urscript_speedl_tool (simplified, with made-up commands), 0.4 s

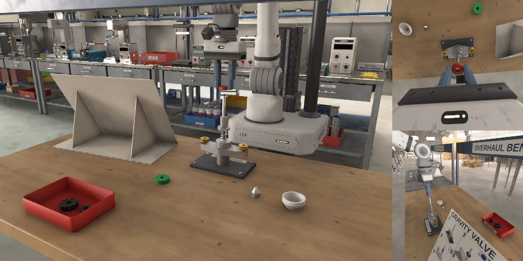R 79 163 909, 0 100 0, -86 0 51, 29. Base. Camera 420, 0 31 95, 100 1 0

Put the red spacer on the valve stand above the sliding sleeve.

speedl(in_tool([-0.004, 0.000, 0.015, 0.00, 0.00, 0.00]), a=5)
rq_move(195)
set_base([0.000, 0.000, 0.000])
